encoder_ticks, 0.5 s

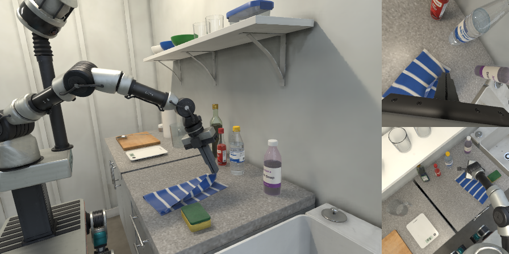R joints -51 61 26 59 -29 43 -51, 350 676 77, 13 35 -93, 76 57 32, 2. Torso joints 249. Camera 1058 249 438, -88 42 -22, 44 89 -7
1469,2746,2342,2725,1719,2532,1468,2,249

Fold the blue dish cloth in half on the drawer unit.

1483,2775,2350,2719,1703,2478,1421,5,249
